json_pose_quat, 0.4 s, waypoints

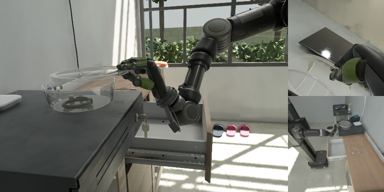R 554 161 317, 95 26 17, -17 -1 99, 0, tips 15 44 113, 24 58 112, 7 56 115, -12 48 55, -26 46 51. Camera 377 673 409, 23 -93 -29, -97 -22 -4
{"arm": {"position": [0.554, 0.161, 0.317], "rotation": [0.472, 0.384, 0.520, 0.600], "gripper": 0.000, "thumb": [0.015, 0.044, 0.113], "index": [0.024, 0.058, 0.112], "middle": [0.007, 0.056, 0.115], "ring": [-0.012, 0.048, 0.055], "little": [-0.026, 0.046, 0.051]}}

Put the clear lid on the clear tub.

{"arm": {"position": [0.555, 0.160, 0.315], "thumb": [0.021, 0.074, 0.097], "index": [0.023, 0.048, 0.108], "middle": [0.004, 0.034, 0.100], "little": [-0.026, 0.045, 0.051]}}
